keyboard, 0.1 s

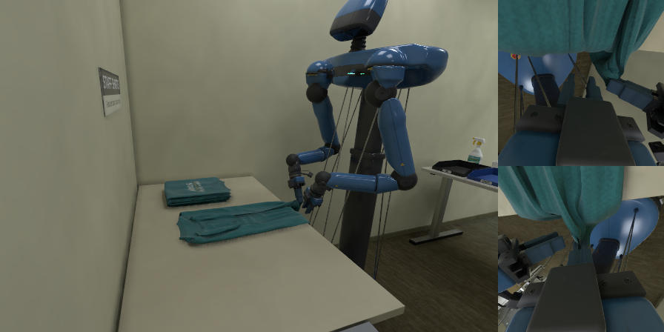R 288 543 1280, 16 87 -46, -30 49 82, 4. L 311 558 1209, -16 88 45, -30 -48 82, 25. Base. Camera 571, 1 27 96, 100 -3 0

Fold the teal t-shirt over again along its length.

R> z2 L> d1 r1 s2 z4
